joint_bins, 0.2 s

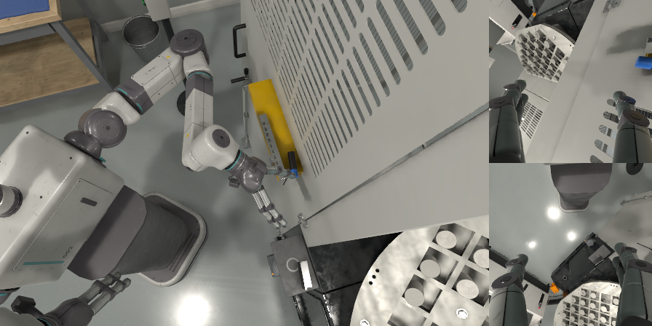R joints 141 32 -82 104 142 -108 -5, 330 -70 655, 0 0 -100, 0 100 0, 126, tips 0 -75 146, 12 74 147, -12 74 147. L joints 47 82 -34 142 45 -70 -5, 535 332 497, 86 0 -51, -19 92 -33, 126, tips 0 75 145, 12 -74 147, -12 -74 147. Torso joints 390. Camera 519 156 1270, -15 26 -96, 87 49 -1

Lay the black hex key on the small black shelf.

128 128 128 128 128 128 128 255 128 128 128 128 128 128 128 128 128 139 125 126 124 150 76 122 255 128 128 128 128 128 128 128 128 128 128
